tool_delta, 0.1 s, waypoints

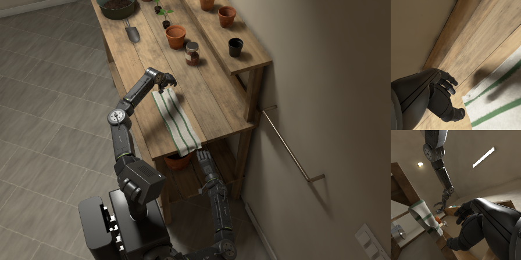R 27 1604 1044, -14 42 89, -37 -86 35, 42, tips 7 14 104, 17 76 106, 4 61 105, -11 62 102, -23 62 92. L -151 1543 1463, -16 95 25, -86 0 -52, 42, tips 7 -14 103, 18 -76 105, 4 -61 105, -10 -61 103, -23 -63 92. Camera 1623, 0 80 60, 100 0 0

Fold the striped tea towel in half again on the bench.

R500499496500500500499t500500500i500500500m500500500r500500500l500500500 L501501497500501499499t500500500i500500499m500500500r500500500l500500500
